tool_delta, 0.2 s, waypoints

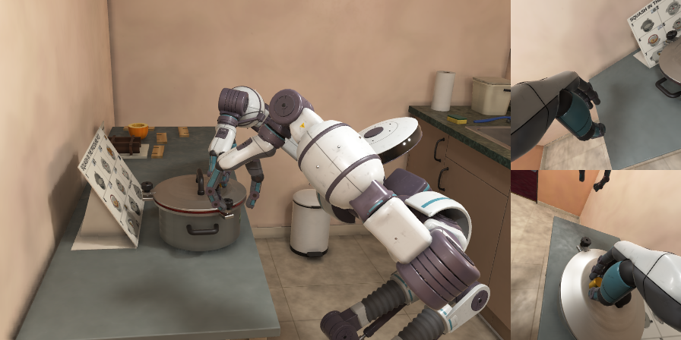R -81 578 1485, 0 100 0, -38 0 -93, 18, tips 21 38 153, 34 75 154, 9 78 154. L -29 482 1096, 0 100 0, 98 1 18, 47, tips 22 -24 153, 34 -91 155, 9 -91 154. Base. Camera 762, 1 34 94, 100 -4 0

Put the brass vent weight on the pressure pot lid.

R500500501500500500502t500499500i500501500m500501500 L500499501499501501501t500500500i501500500m500499500 B500500500
